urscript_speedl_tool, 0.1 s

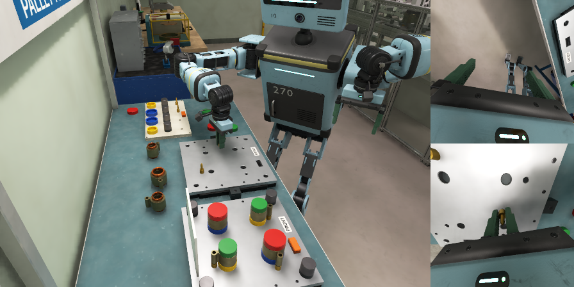R 19 637 968, 0 100 1, -44 -1 90, 15. L 446 462 811, 0 100 0, -83 0 55, 110. Base. Camera 1589, 0 55 84, 100 0 0

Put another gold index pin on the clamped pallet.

speedl(in_tool([-0.027, -0.264, 0.002, 0.00, 0.00, 0.00]), a=5) # right
rq_move(255) # right
speedl(in_tool([0.000, 0.000, 0.000, 0.00, 0.00, 0.00]), a=5) # left
rq_move(0) # left
set_base([0.000, 0.000, 0.00])
